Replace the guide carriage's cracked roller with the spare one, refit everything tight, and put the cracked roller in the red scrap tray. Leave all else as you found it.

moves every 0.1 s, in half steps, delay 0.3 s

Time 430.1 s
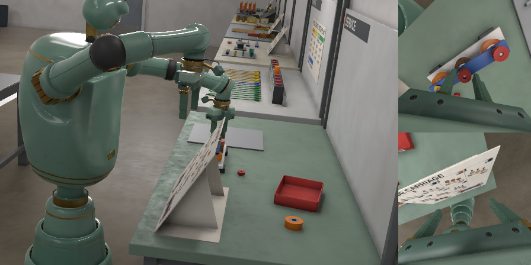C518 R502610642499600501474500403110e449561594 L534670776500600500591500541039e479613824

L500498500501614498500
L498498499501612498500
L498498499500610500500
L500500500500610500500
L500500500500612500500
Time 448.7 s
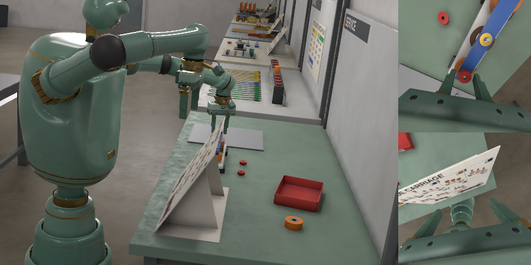C518 R502610642499600500474500403110e449561594 L536671798500600500400500493039e471608830

L500498500500616500500
L500500500500616500500
L498500499502616501500
L498500499502616501500
L500498500500616500500
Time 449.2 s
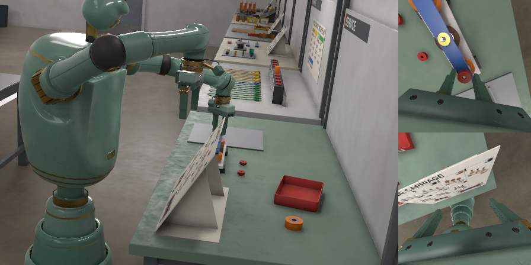C518 R502610642499600501474500403110e449561594 L537671798500600500448500585039e471609830

L500498500500616500500
L500498500500616500500
L500500500500616500500
L499500502500616500500
L499500502500616500500
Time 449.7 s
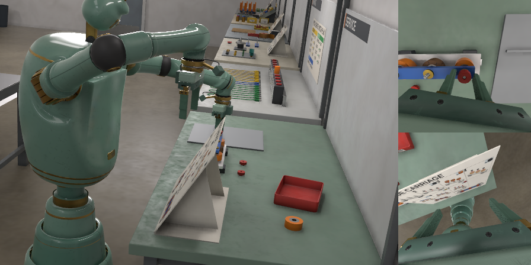C518 R502610642499600500474500403110e449561594 L536671798500600501553499585039e471611829

L500498500500616500500
L498498499500616500500
L498498499500616500500
L498500499500616500500
L500500500500616500500e500498500
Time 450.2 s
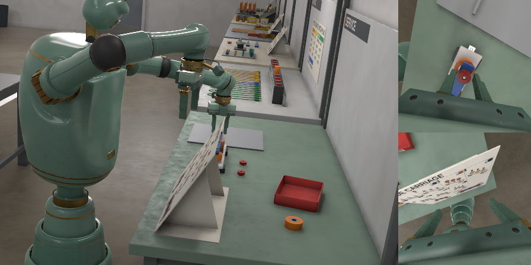C518 R502610642499600500474500403110e449561594 L536671798500600500600500491039e471612829

L500498500500616500500
L500498500500616500500
L498500499500618500500
L498500499498616499500
L499500502498614499500
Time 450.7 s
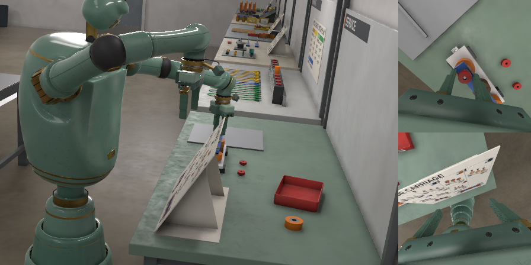C518 R502610642499600500474500403110e449561594 L536671798500600500537500407039e471613829

L499500502500610500480
L500500500500538500500
L500498500501444498500
L500498500501394498500
L500496500500382500500
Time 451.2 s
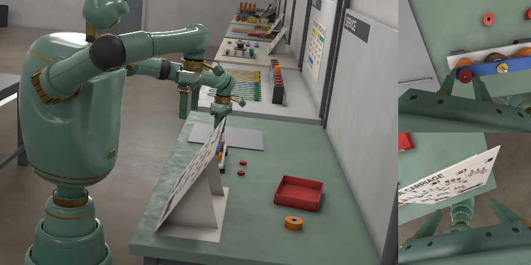C518 R502610642499600500474500403110e449561594 L536671799499600500441499420028e471614829

L500496500500382500500
L500496500501382498490
L502496501501382498500
L502496501500384500500
L501496503502384501500
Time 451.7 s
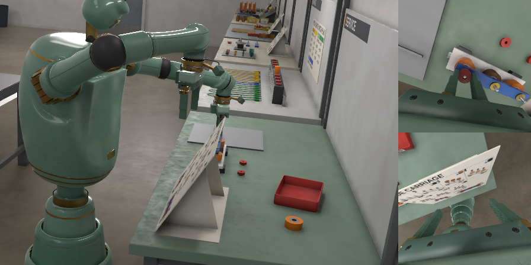C518 R502610642499600500474500403110e449561594 L536671798500600499534499406027e471612829

L501496503502382501500
L501498503502382501500
L501498503502384501500
L499498502502384501500
L499498502502384501500
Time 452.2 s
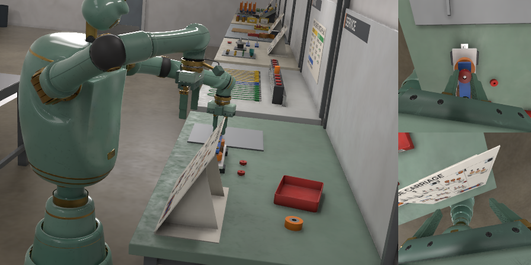C518 R502610642499600500474500403110e449561594 L536671798500600500599500488027e471611829

L499498502500382500500
L499498502500384500500
L499498502500384500500
L497498501500384500500
L497498501500384500500
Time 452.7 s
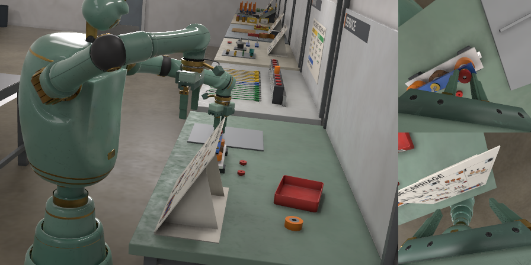C518 R502610642499600501474500403110e449561594 L536671798500600500555500583027e471610829

L497498501500384500500
L497498501500384500500
L498498499500382500500
L498498499500382500500
L498498499500384500500
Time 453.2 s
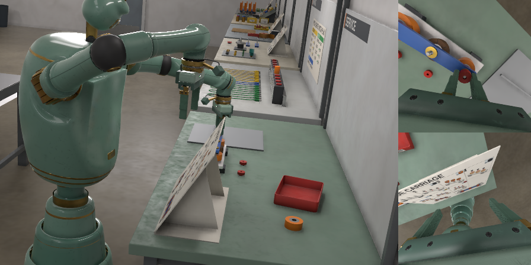C518 R502610642499600500474500403110e449561594 L537671798500600500451500587027e471609830

L498498499500384500500
L498498499500386500500
L500498500500422500500
hold
L500498500500494500500
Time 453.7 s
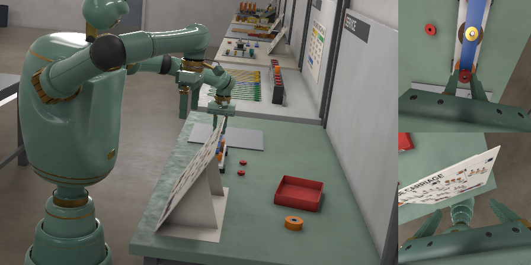C518 R502610642499600500474500403110e449561594 L536671799500600500400500495027e471608830

hold
hold
L500498500500550500515
L500498500500600500512
L498498499500616500500
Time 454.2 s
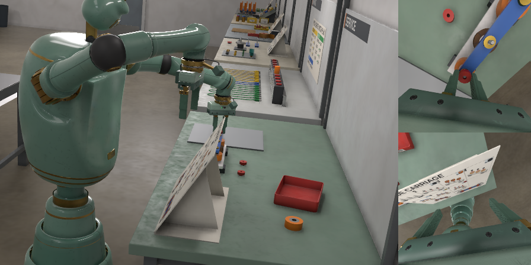C518 R502610642499600500474500403110e449561594 L536671799500600500404500471027e471608830

L497500501500616500500
L497500501500618500500
L498500499502618501500
L500498500502616501500
L500498500500616500500
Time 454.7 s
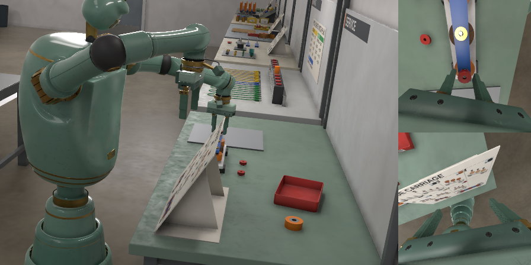C518 R502610642499600501474500403110e449561594 L537671798500600500419500559039e471608830

L498500499499616502500
L500500500500616500500
L500500500500616500500
L498498499500618500500
L498498499500618500500
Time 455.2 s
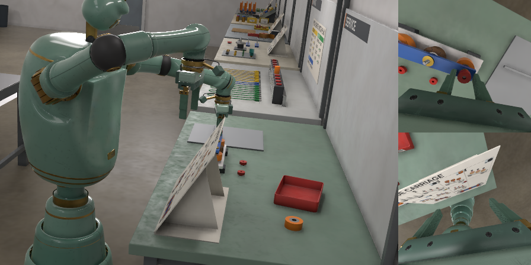C518 R502610642499600500474500403110e449561594 L536671798500600500517500599039e471610829

L498498499500618500500
L500500500500616500500
L500498500500616500500
L497500501500616500500
L498500499501616498500
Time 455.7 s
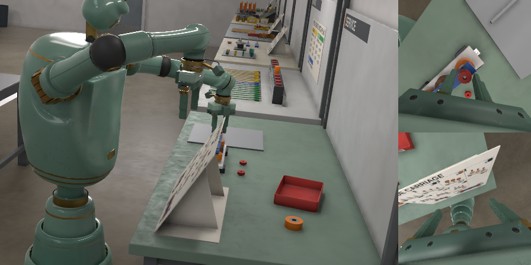C518 R502610642499600500474500403110e449561594 L536671798500600500596500528039e471611829

L500500500501616498500
L500498500500616500500
L500498500500616500500e503500499
L500500500500618500500
L500500500500618500500
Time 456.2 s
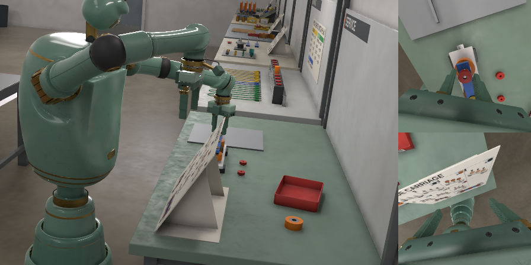C518 R502610642499600501474500403110e449561594 L536671798500600500568500427039e471613829

L498500499500616500500
L497498501500616500500
L499498502500602500480
L500498500500520500500
L500500500500434500500
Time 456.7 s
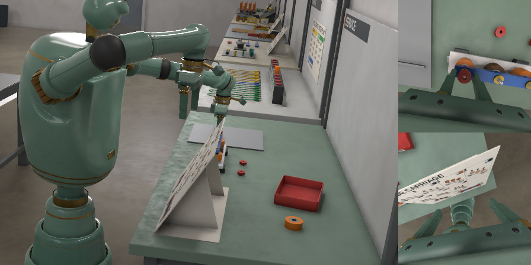C518 R502610642499600501474500403110e449561594 L536671798500600500465500407039e471614829

L500498500500394500500
L499498502500386500500
L499498502500388500500
L499498502500388500500
L499498502500388500500
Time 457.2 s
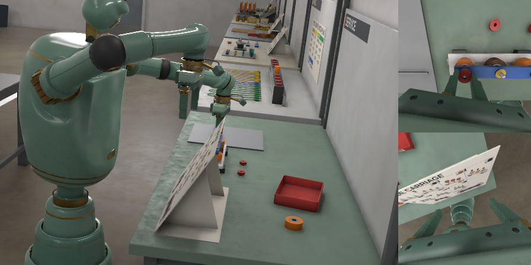C518 R502610642499600500474500403110e449561594 L536671798500600500489500401027e471613829

L499498502500388500500
L499498502500388500500
L499498502500388500500
L499498502502386501500
L499498502502386501500
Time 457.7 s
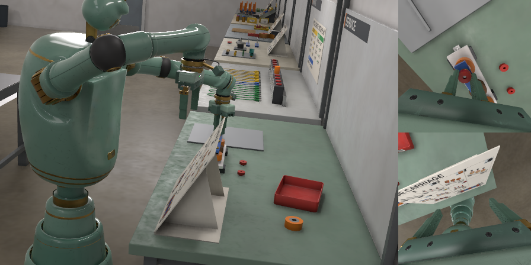C518 R502610642499600501474500403110e449561594 L536671798500600499581500441027e471611829

L499498502500388500500
L499498502500388500500
L499498502502390501500
L499498502502388501500
L498498504500388500500
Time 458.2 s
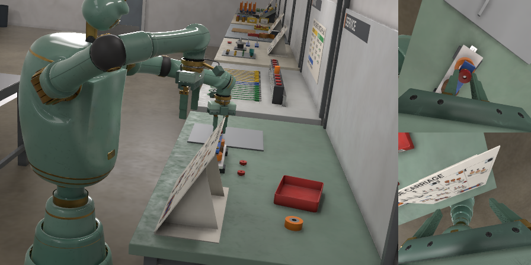C518 R502610642499600501474500403110e449561594 L536671798500600500590500543027e471610829

L498500504500388500500
L498500504502388501500
L499500502500388500500
L499500502500388500500
L499500502500386500500
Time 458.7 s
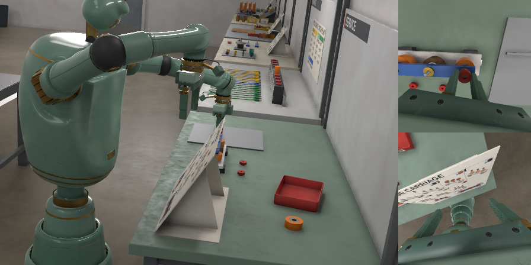C518 R502610642499600501474500403110e449561594 L537670798500600500506500600027e471609829

L499500502500388500500
L499500502500390500500
L499500502500390500500
L498500499500402500515
L498500499500482500512
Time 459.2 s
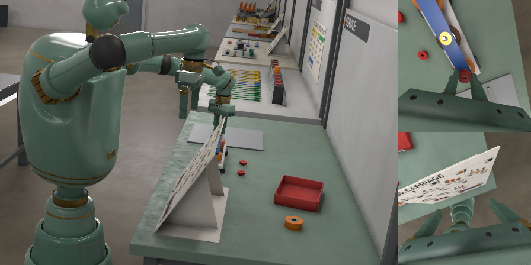C518 R502610642499600501474500403110e449561594 L537670798500600500416500554027e471608830

L500500500500566500500
L498498499500606500500
L497498501500614500500
L499498502500612500500
L500500500500612500500
